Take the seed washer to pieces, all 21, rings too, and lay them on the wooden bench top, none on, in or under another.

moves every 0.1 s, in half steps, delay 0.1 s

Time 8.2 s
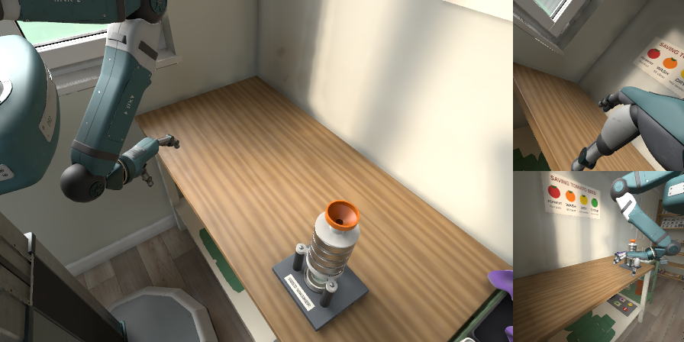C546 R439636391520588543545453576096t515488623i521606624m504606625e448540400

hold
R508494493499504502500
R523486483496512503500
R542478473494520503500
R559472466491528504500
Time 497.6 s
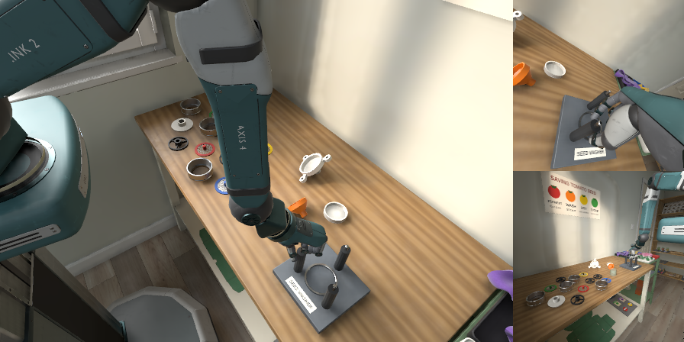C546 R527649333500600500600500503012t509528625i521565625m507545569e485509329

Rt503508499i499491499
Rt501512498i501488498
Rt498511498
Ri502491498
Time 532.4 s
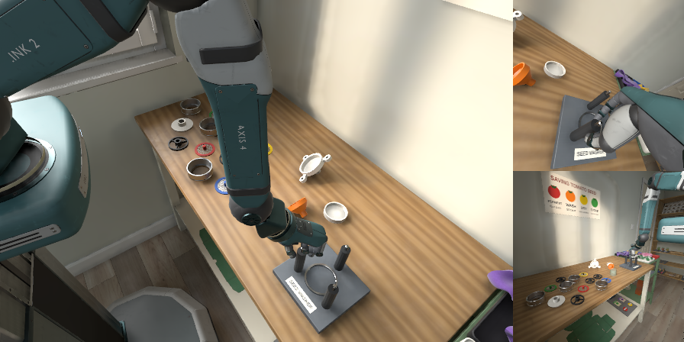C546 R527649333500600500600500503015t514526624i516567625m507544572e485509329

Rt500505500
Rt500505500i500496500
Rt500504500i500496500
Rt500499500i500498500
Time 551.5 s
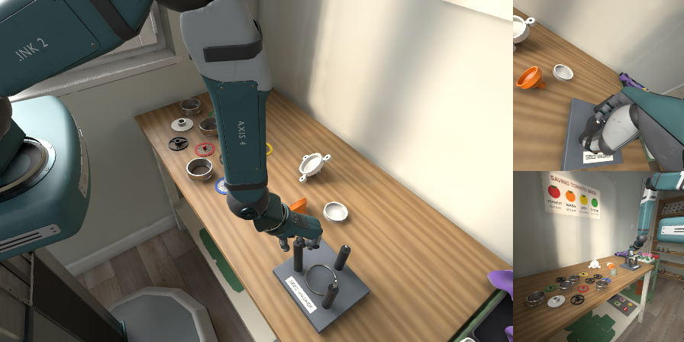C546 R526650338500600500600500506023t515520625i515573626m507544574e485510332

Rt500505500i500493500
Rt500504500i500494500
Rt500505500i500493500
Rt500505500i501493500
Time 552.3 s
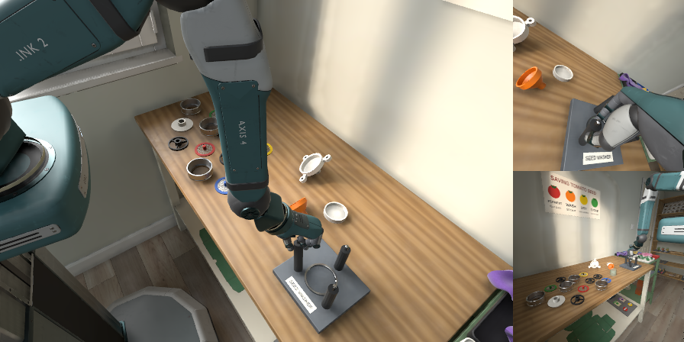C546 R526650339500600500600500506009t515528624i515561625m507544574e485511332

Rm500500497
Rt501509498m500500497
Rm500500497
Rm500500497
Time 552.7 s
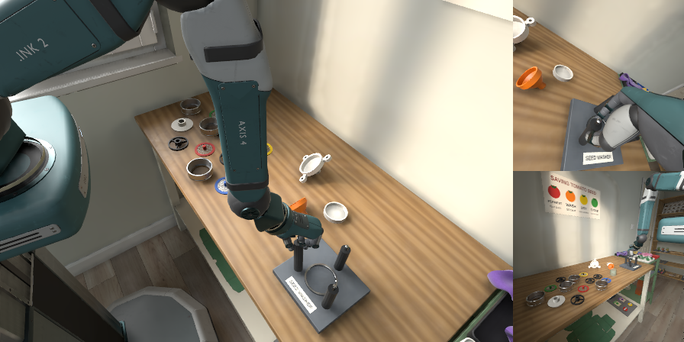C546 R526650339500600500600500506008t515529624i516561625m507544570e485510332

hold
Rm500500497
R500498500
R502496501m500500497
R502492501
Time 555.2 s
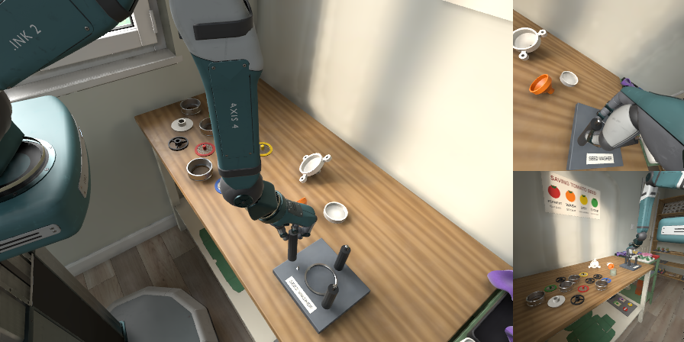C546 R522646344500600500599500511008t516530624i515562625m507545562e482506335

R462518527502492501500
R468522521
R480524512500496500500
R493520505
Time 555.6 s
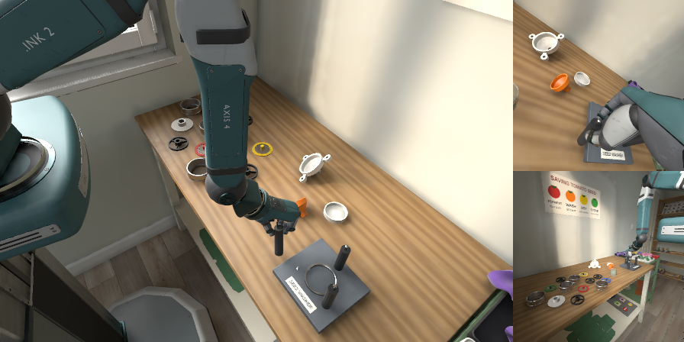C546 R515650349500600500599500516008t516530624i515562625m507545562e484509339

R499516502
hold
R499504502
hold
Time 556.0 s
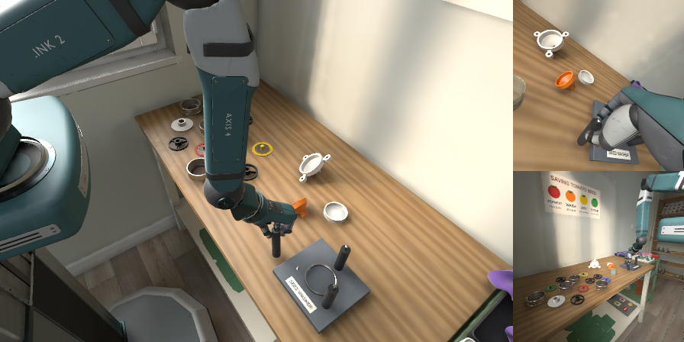C546 R514654349500600500598500517008t516530624i515562625m507545562e485513340

R500500500
Rt500508498i501490497
hold
hold
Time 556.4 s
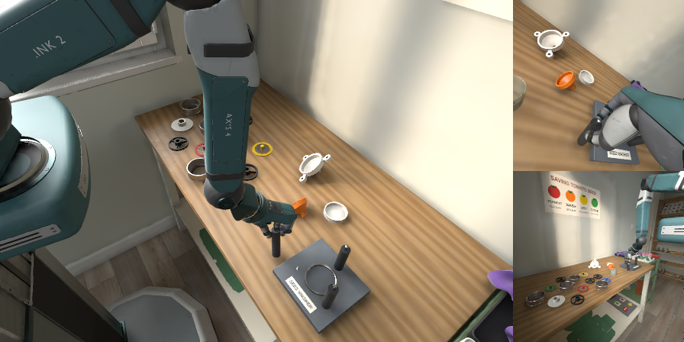C546 R514654349500600500598500517008t516530624i515562625m507545562e485513340

R500502500
R500506500
R500508500
R500506500
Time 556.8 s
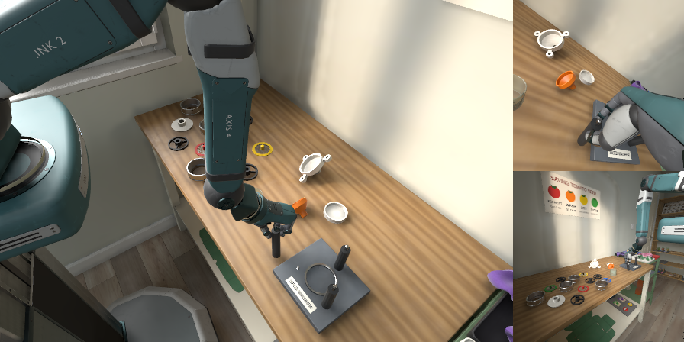C546 R514654349500600500598500517008t516530624i515562625m507545562e485513340

R502506501
R502506501
R500506500
R500506500
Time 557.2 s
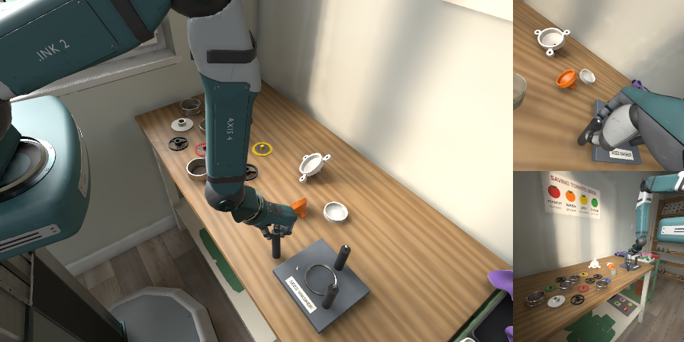C546 R514656349500600500598500517008t516530624i515562625m507545562e486515341

R500500500
hold
hold
hold
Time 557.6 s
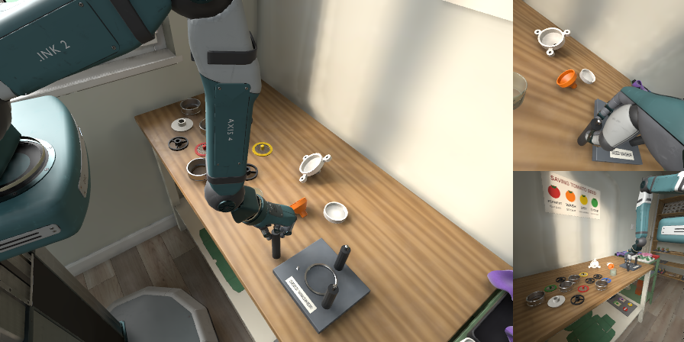C546 R514656349500600500598500517008t516530624i515561625m507545562e486515341

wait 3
R498500504
R498502508500498500500
R497502510
R496502511500496500500
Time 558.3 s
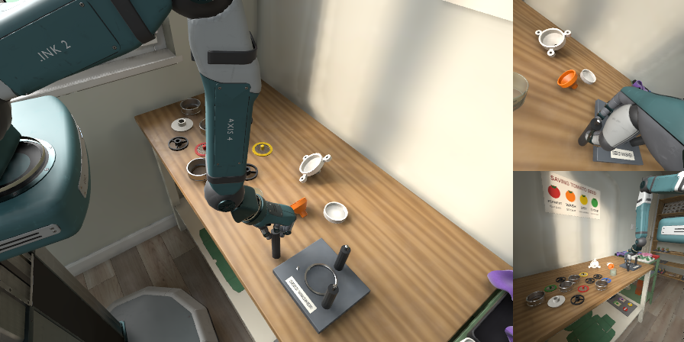C546 R514656350500600500598500518008t516530624i515561625m507545562e486515341

R496502511
R498504512500496500500
R498504512
R498504512500496500500
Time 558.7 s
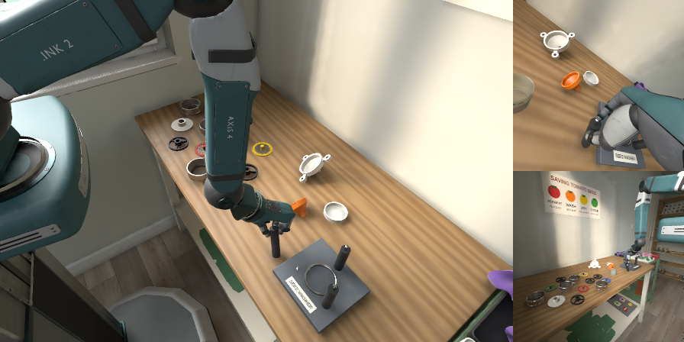C546 R513657352500600500598500520008t516530624i515561625m507545562e486516343

R496504511
R496504511500498500500
R496506511500498500500
R498506512500496500500
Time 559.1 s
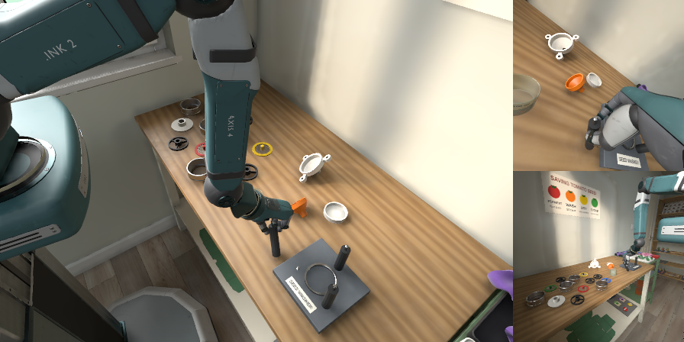C546 R513657355500600500597500522008t516530624i515561625m507545562e486517345

R496506511
R497506510500498500500
R497506510500498500500
R497508510500498500500
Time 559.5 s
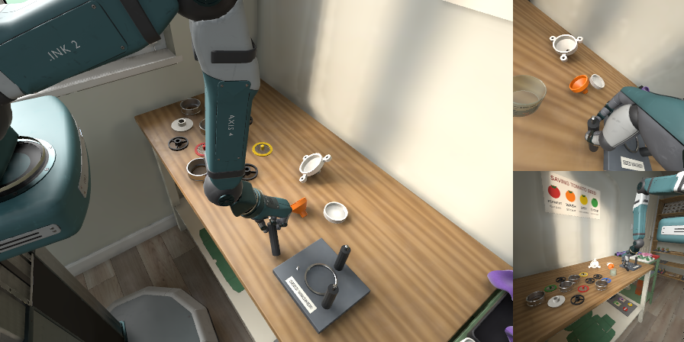C546 R512658357500600500597500524008t516530624i515561625m507545562e486518346

R496508511500498500500
R497508510500496500500
R499508511
R499508511
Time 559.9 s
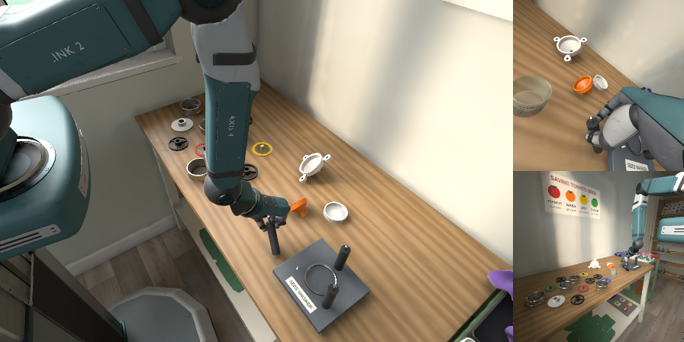C546 R511660359500600500596500526008t516530624i515561625m507545562e486519348

R497510510500498500500
R497510510500498500500
R498508508500498500500
R498508508500498500500
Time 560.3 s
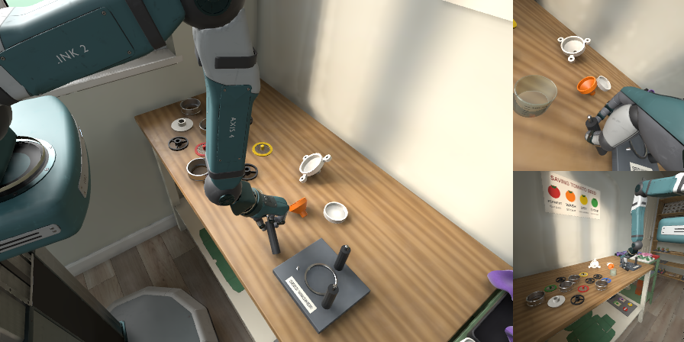C546 R511662360500600500596500528008t516530624i515561625m507545562e486521349

R497508510500498500500
R497510510500498500500
R496510507500498500500
R497510505
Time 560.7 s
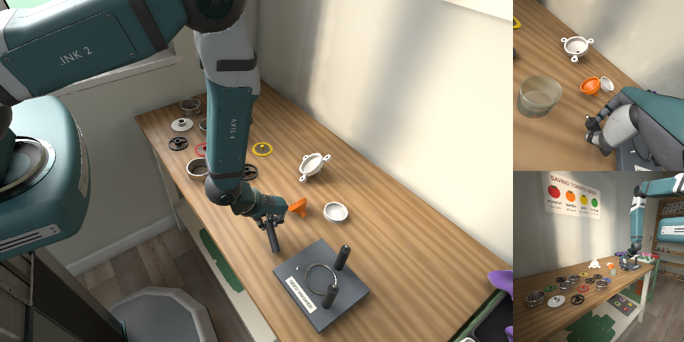C546 R511664362500600500596500529008t516530624i515561625m507545562e487523351

R497510505500498500500
R497512505
R497512505
R497512505
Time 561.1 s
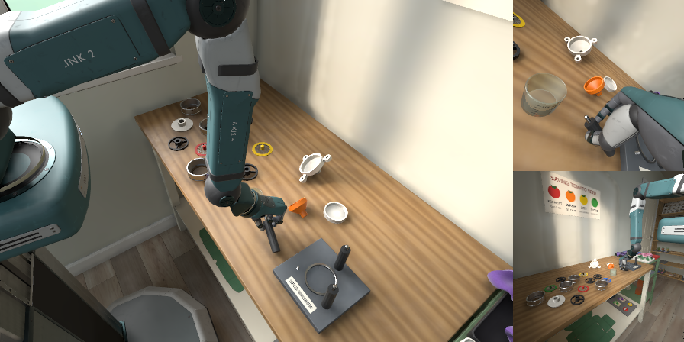C546 R510666363500600500595500531008t516530624i515561625m507545562e487525352

R500512504500498500500
R500512504
R498512504
R498510504
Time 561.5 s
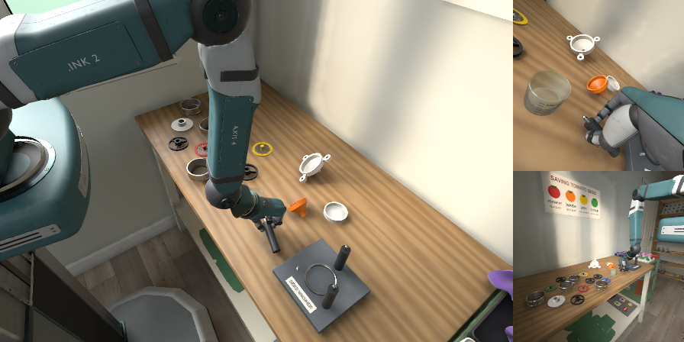C546 R510669364500600500595500531008t516530624i515561625m507545562e488528353

R498510504
R498510504
R498508504
R499504502
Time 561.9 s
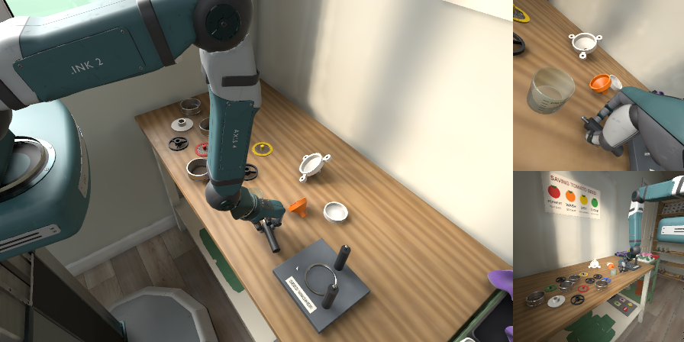C546 R509671364500600500595500532008t516530624i515561625m507545562e488530353

hold
hold
Rt500505499i501494499
Rt500501500i500499500
Rt500498500i500502500
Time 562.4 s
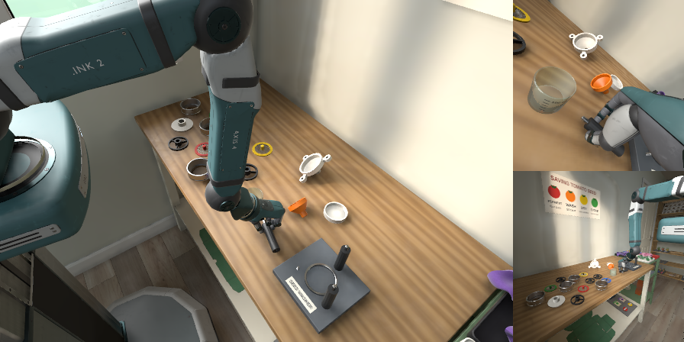C546 R509671365500600500595500532009t516530624i515562625m507545562e488530353

Rt500496500i500504500
hold
Ri500503500m500500501
Rt500499500i500502500m500499505
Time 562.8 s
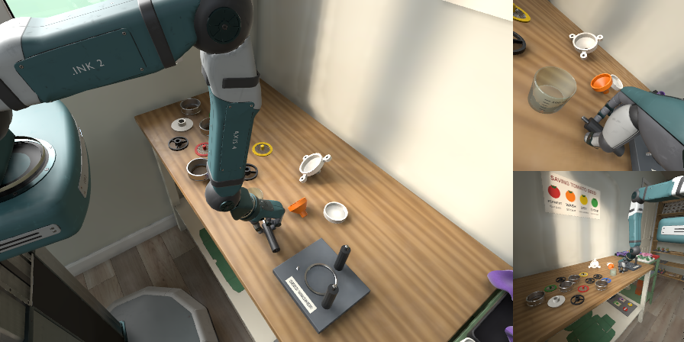C546 R509671365500600500595500532014t515526624i515565626m507545562e488530353

Rm500499506
Ri500501500m499500506
Rm499500504
Rm500501504
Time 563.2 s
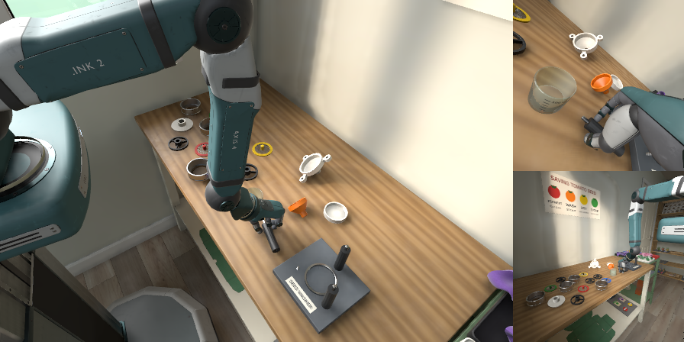C546 R509671365500600500595500532015t515526624i515567626m507544568e488530353

Rm500500502
R500496500m500500502
R502484501m500500502
R502474501m500500502
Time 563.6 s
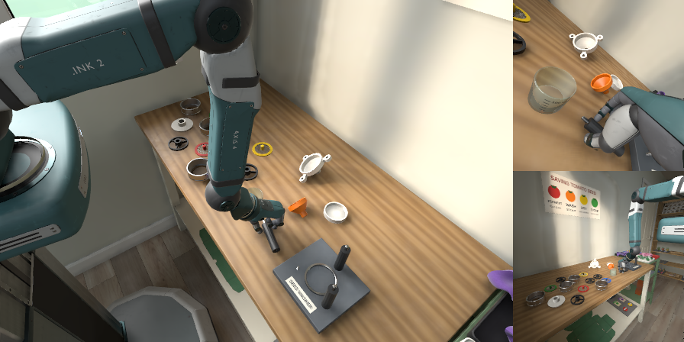C546 R509671365500600500595500532016t515525624i515568626m506544572e488530353

R500470500
R498476499m500499501
R500486500
hold
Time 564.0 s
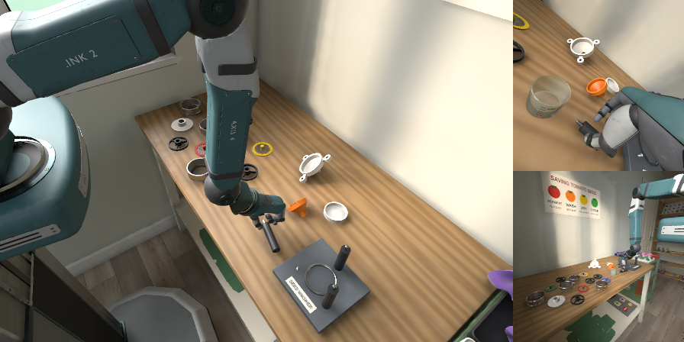C546 R509666365500600500595500532015t515525624i515568626m506544573e487525353

hold
R502492496503504499500t500497500i500503499
R506482489503508499500t500494500i500506499
R510472482505512498500i500506500
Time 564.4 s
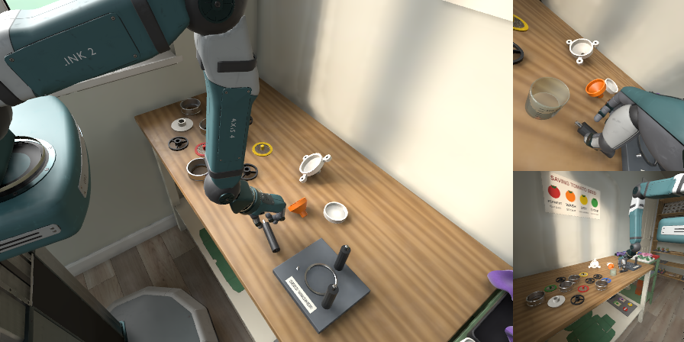C546 R510665365500600501595500531016t515525624i515568625m506543574e486524353

R513466475507518499500
R517460468512524500500
R522456464512526500500
R525458459513528498500
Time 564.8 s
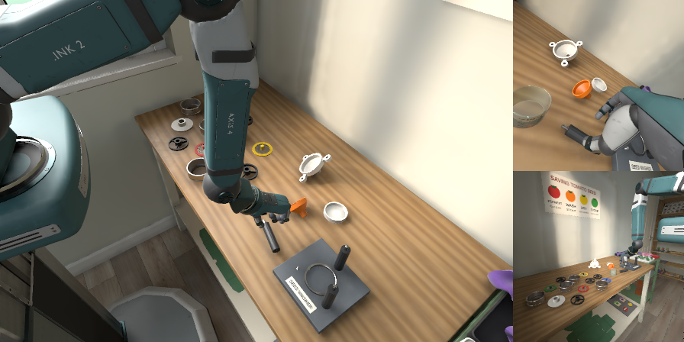C546 R512658360501600506598498519024t515520624i515574625m506543574e486518348

R524466456514530499500
R526474453515532497500
R527478451515530497500
R525480450515530497500
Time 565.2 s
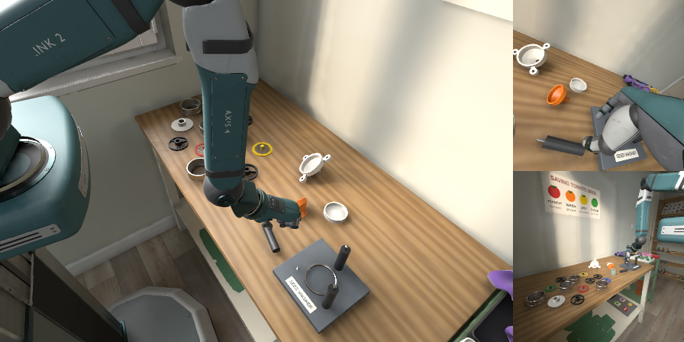C546 R517650352505599516600496497024t515520624i515574625m506543574e485512340

R524482452515530497500
R524484452516530495500
R525484450515530494500
R525484450515528494500
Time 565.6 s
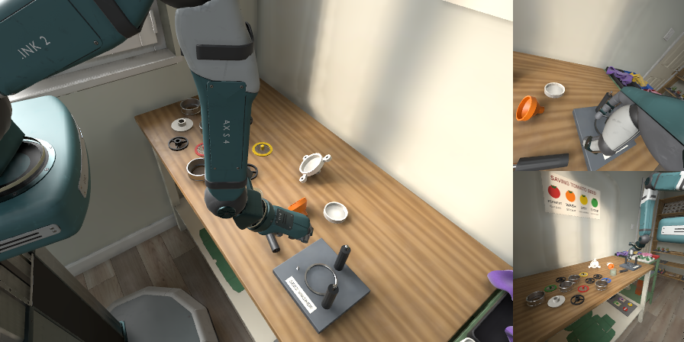C546 R523646343512596526597495475024t515520624i515574625m506543574e485510333

R524484452515528494500
R524484452516528495500
R525484450516528495500
R522482451515528494500
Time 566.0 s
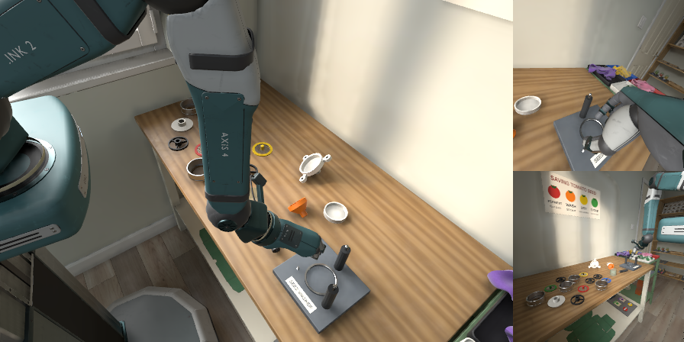C546 R528643333521592533589495455024t515520624i515574625m506543574e484509326

R522484451515526492500
R525488450515526492500
R529496447515526494500
R534506441513524493500
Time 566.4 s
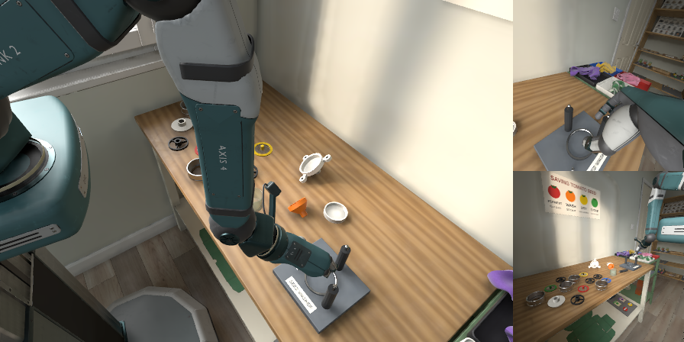C546 R533640324532587538579497438024t515520624i515574625m506543574e484509320

R537518440510522494500
R527536455506516497500
R513548475504508497500
R503546490
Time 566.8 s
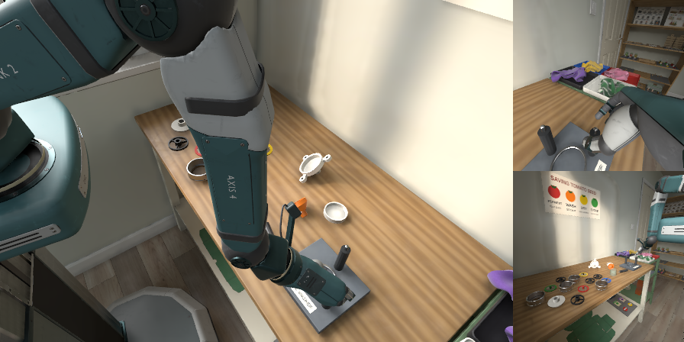C546 R540643313541582539569500427024t515520624i515574625m506543574e486514314

R500532496
R499516497
hold
hold
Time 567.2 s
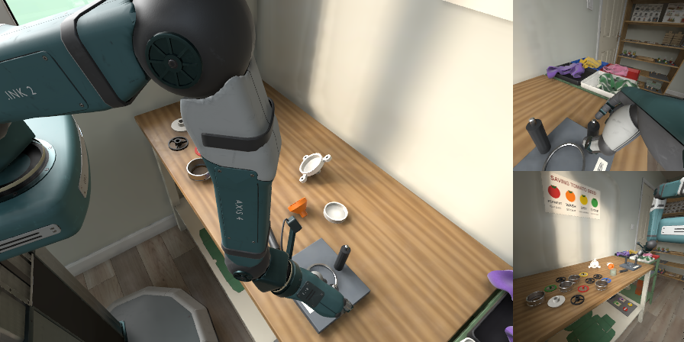C546 R541650312542582539568500426024t515520624i515574625m506543574e488521312

R500500500
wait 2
Rt500505500i500495500
R501500503
Rt500505500i500495500
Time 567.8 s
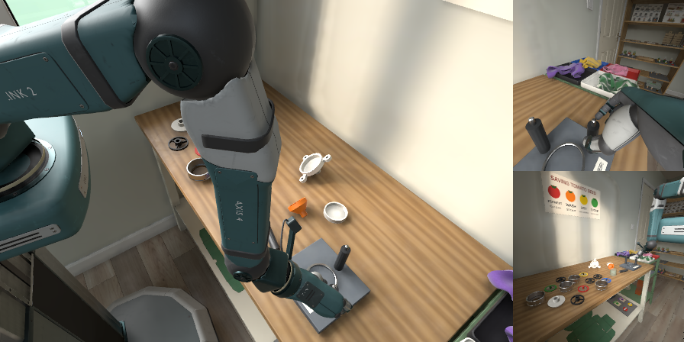C546 R541650312542582539568500426021t515522624i515572625m506543574e489521312

Rt500504500i500495500
Rt500503500i500495500
Rt500503500i500495500
Rt500504500i500495500
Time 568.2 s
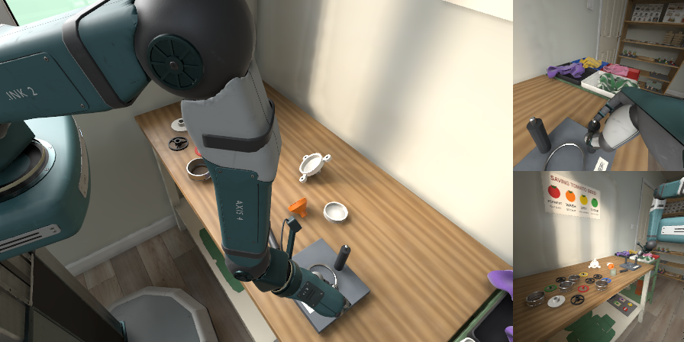C546 R541650312542582539568500426013t515526624i516566626m506543574e489522313

Rt500499500i500495500
Ri500494500
Ri500494500
Rt500508498i501493497
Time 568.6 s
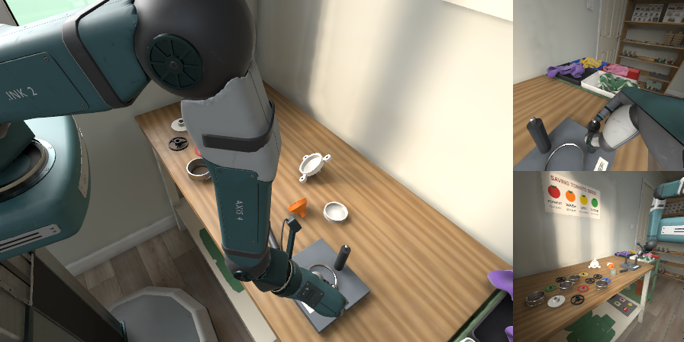C546 R541650312542582539568500426011t515526624i515560626m506543574e489522313

Rt502527492i504476489m500500498
Rt505541481i508463477m500500497
Rt505544477i507459472m500500497
Rt506544477i505458471m500500497
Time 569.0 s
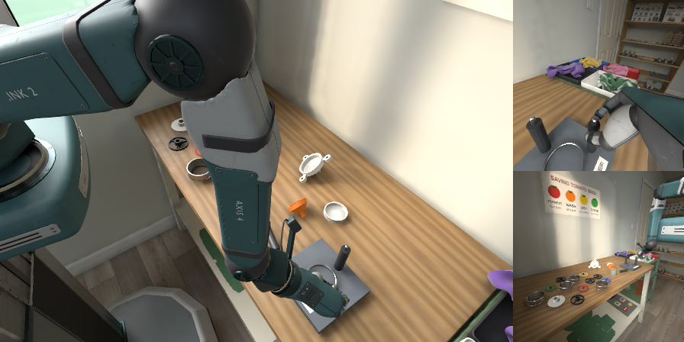C546 R541650312542582539568500426006t515530624i519559625m506543572e489522313

Ri508458472m500500497
Rm500500497
Rm500500497
R498498499498498504500
R501498498493492508500m500500497
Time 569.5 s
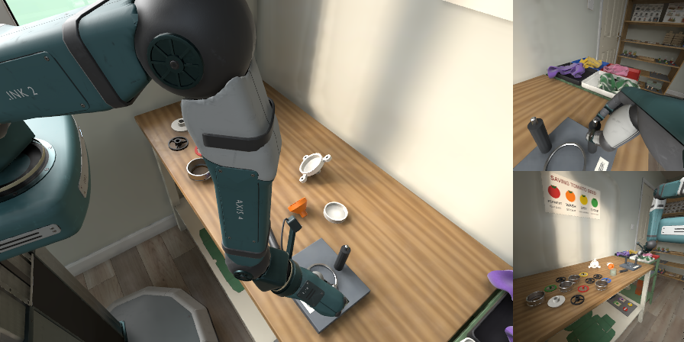C546 R541650313542582539568500427006t514530624i516559625m506544567e489521313

R503498499490488510500
R502498501487486511500
R502498501487484511500t508544476m500501498
R504498502486484513500
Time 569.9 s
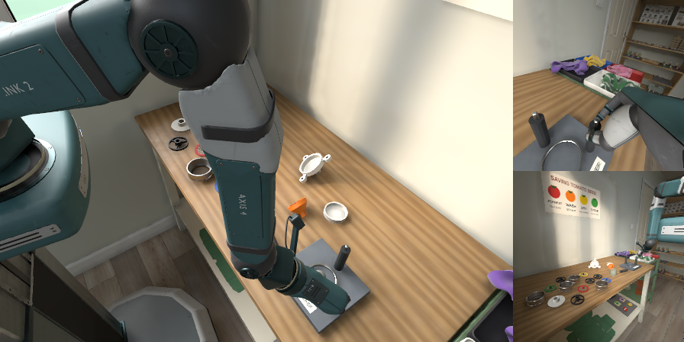C546 R541650313533588536574500433006t515530624i516559625m507544565e488518313

R504498502486484513500
R504498502485482510500
R504498502485482510500
R502498501485480510500
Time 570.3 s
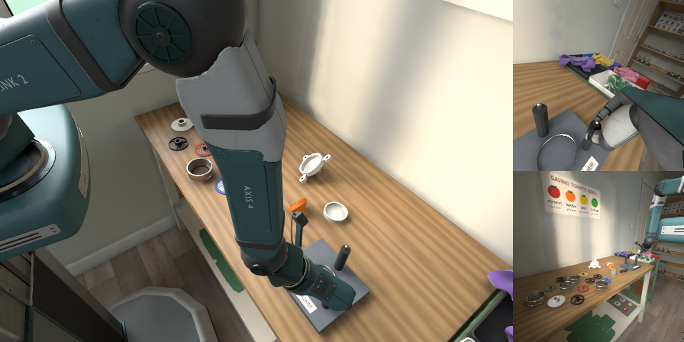C546 R542650313523592531580500441007t517530624i516558625m507545563e487517314

R502498501485480510500
R502498501485478510500t504542478i509460475m500501499
R502498501486482508500t503538482i508464479
R500498500t501532486i506470484m500501498
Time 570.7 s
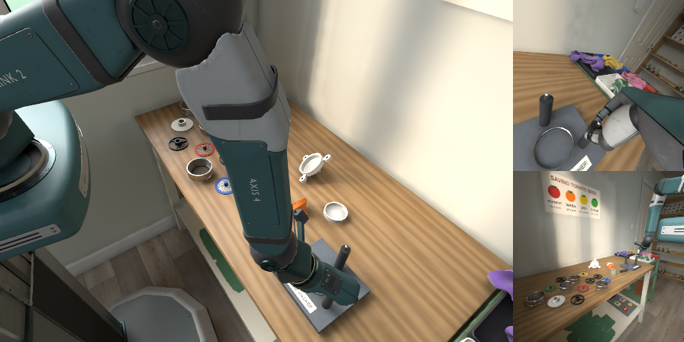C546 R542650313513597523588500453006t518530624i516558625m507545563e486515315

Rt499525491i505476489
Rt498521493i504480492
Rt498523491i504478490m500500501
Rt499528489i504473487m500499501
